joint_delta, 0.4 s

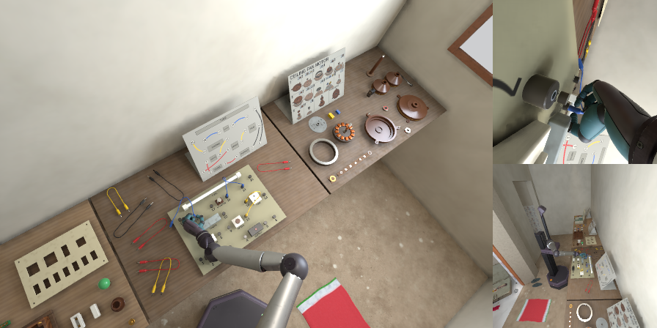R joints 44 90 57 101 -14 -37 -138, 671 49 42, 83 -33 -46, 36 93 -1, 7, tips 17 31 107, 18 60 108, 7 45 63, -10 43 56, -22 42 51. Torso joints 725. Base. Camera 355 14 1323, 35 -20 -91, -31 -95 9

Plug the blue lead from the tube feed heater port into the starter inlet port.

R505458504556533470497502t501499499i500503500m500499511r500498509l501497507 B500500500
